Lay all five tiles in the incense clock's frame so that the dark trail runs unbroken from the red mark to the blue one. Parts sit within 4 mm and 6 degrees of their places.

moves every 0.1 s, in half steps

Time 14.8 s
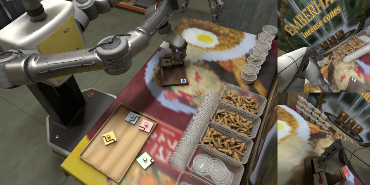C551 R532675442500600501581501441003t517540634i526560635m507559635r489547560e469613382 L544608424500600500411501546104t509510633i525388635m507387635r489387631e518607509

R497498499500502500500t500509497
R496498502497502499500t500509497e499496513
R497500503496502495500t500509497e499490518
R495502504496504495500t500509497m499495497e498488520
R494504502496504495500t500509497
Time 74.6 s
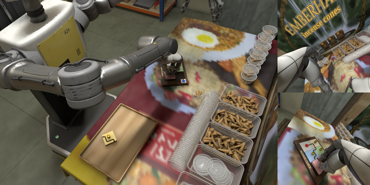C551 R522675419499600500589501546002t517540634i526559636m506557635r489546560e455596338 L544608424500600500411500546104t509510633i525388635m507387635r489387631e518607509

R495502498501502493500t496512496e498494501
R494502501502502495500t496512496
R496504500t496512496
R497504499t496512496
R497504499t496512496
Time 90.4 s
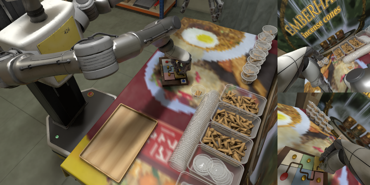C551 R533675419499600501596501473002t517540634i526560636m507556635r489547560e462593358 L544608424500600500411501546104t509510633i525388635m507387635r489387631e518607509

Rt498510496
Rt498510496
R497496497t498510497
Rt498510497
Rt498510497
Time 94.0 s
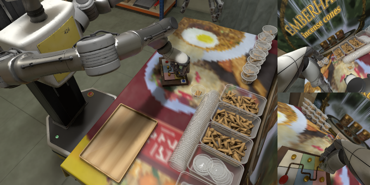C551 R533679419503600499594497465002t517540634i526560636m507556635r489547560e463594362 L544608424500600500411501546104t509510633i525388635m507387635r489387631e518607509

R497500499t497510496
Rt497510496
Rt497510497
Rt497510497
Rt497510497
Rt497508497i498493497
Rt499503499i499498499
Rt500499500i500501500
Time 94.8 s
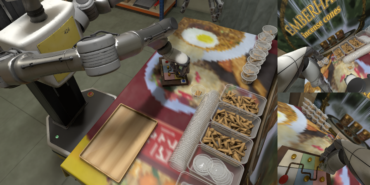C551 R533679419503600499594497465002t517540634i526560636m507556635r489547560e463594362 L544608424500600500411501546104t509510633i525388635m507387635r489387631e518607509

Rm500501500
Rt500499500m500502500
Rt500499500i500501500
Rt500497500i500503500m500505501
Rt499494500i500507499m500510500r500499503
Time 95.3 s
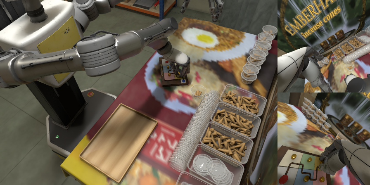C551 R533679419503600499594497465007t516537634i526563636m507558635r489547560e463594362 L544608424500600500411501546104t509510633i525388635m507387635r489387631e518607509

Rt499495500i499505499m500511500r500499506
Rt500497500m500507500r500499506
Rt500501500m500502501r500499506
R497494499r500498505
R497490499
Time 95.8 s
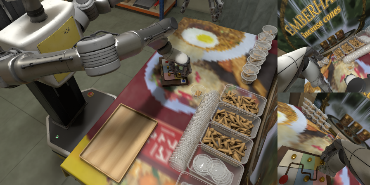C551 R533679419503600499594497465018t516533634i525568635m507568635r489545569e463594362 L544608424500600500411500546104t509510633i525388635m507387635r489387631e518607509

R497484499500502500500r500499502
R497478499
R497470499
R497464499500502500500t500497500i500502500m500502500
R497458499t499494500i500506500m500506500
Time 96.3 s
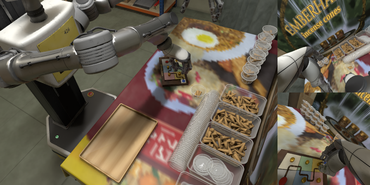C551 R533672419503600499593497464018t516533634i525568635m507568635r489544571e462590361 L544608424500600500411500546104t509510633i525388635m507387635r489387631e518607509

R498454496501502502500t498491500i500509500m500509500e492476501
R496450495501502502500t498489500i500511500m500511500e490476498
R491444493500502500500t498489500i500511500m500511500
R487442486500502500500t498489500i500511500m500511500
R486442478t498489500i500511500m500511500
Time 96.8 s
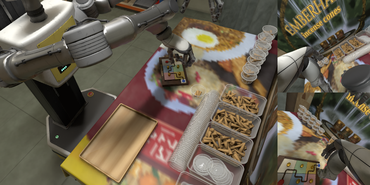C551 R532660418502600499593497462046t514520634i525582635m507582635r489544571e458582359 L544608424500600500411500546104t509510633i525388635m507387635r489387631e518607509

R480448469501502502500t498489500i500511500m500511500
R473454462501504502500t498489500i500511500m500511500
R469462452t498489500i500511500m500511500
R466470445t498489500i500511501m500511500
R463476444501502502500t498489499i500510500m500511499
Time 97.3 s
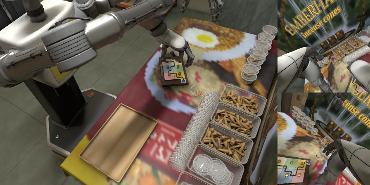C551 R525647406502600499592498461085t510501634i525602636m507601636r489544571e450575348 L544608424500600499411501546104t509510633i525388635m507387635r489387631e518607509

R461480445t498489499i500510500m500511500
R459486446501502502500i500507499m500508500
R460492443501504502500
R462494442
R461494440499502503500
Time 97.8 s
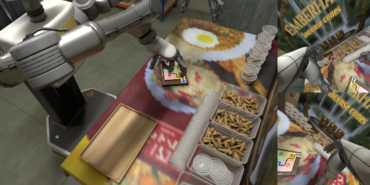C551 R515644391502600500591499458104t509490633i525612635m507612635r489544571e440572334 L544608424500600499411501546104t509510633i525388635m507387635r489387631e518607509

R460494443499502503500
R463496448501502502500e461496460
R466496451501502502500
R467494453
R470494456501504502500
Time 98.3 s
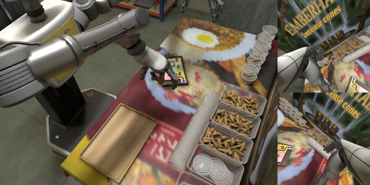C551 R505643377501600500590500457104t509490633i525612635m507613635r489544571e429571322 L544608424500600499411501546104t509510633i525388635m507387635r489387631e518608509

R474498459
R476500465
R479500470498502501500
R483498475
R487498479
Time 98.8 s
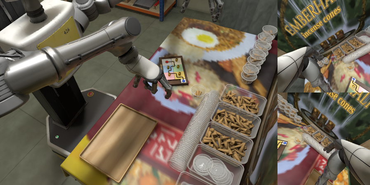C551 R500643369500600500589500455104t509490633i525612635m507613635r489544571e421572315 L544608424500600500411500546104t509510633i525388635m507387635r489387631e518608509

R490498487
R494498492
hold
hold
hold
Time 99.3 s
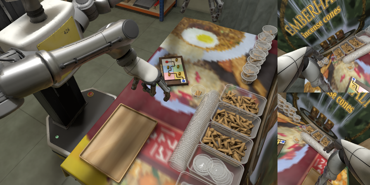C551 R498643366500600500589500455104t509490633i525612635m507613635r489544571e419572314 L544608424500600500411500546104t509510633i525388635m507387635r489387631e518608509

hold
hold
hold
hold
hold
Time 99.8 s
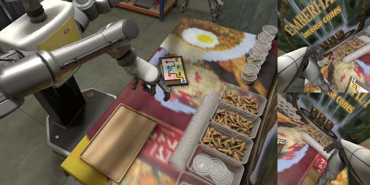C551 R498643366500600500589500455104t509490633i525612635m507613635r489544571e419572314 L544608424500600500411501546104t509510633i525388635m507387635r489387631e518608509

done
